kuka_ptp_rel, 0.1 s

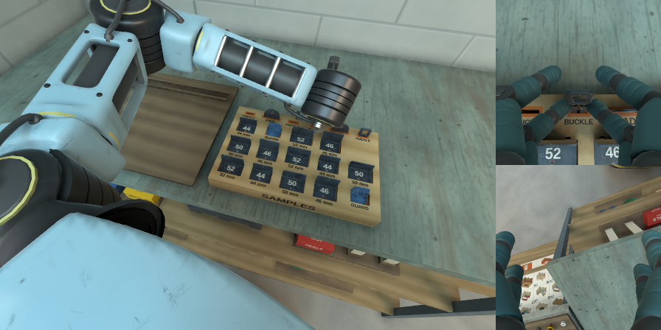R joints 102 91 -74 123 107 -114 -54, 332 -371 186, 0 0 -100, 0 100 0, 112, tips 19 -66 131, 19 66 131, -19 66 131, -19 -66 131. L joints 97 39 -103 116 -133 84 12, 547 149 70, 66 20 -73, 33 -94 4, 30, tips 19 23 131, 19 -23 131, -19 -15 131, -19 16 132. Torso joints 575. Base. Head 36 56. Camera 110 41 463, 45 33 -83, 59 -81 0

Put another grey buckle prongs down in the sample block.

L: GRIP(29.5)
